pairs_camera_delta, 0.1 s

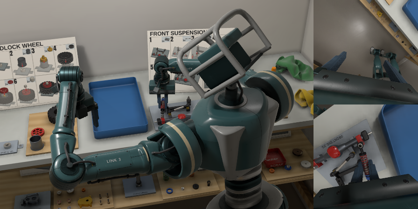R 27 3 1983, 4 82 58, -100 0 6, 17. L -252 85 1458, 3 81 58, 79 -38 49, 110. Base. Camera 1213, -3 -81 -58

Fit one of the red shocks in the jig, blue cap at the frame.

R: position x=+0 y=+2 z=+1 rotation rx=+0.0 ry=-0.2 rz=-0.1 grip=-17 | L: position x=+0 y=+0 z=+0 | base forward=+0 left=+0 turn_left=+0.0
